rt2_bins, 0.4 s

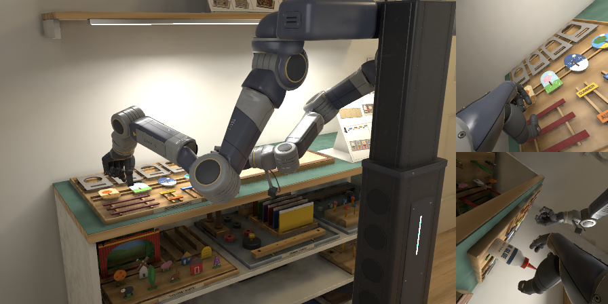R 392 207 941, 99 -1 -13, 1 100 0, 73, tips 15 3 125, 24 91 125, 7 91 125, -10 40 66, -22 39 60. L 438 480 904, 0 0 -100, -100 0 0, 12, tips 17 -28 107, 17 -66 108, 6 -43 74, -10 -40 66, -22 -39 60. Base. Camera -711 851 1337, 82 -51 -28, -53 -85 -1

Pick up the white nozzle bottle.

0 130 128 91 128 128 128 62 128 128 128 128 128 128 128 128 128 128 128 128 128 128 128 128 128 128 128 128 128 224 128 128 128 128 128 128 128 128 128 128 128 128 128 128 128 128 128 128
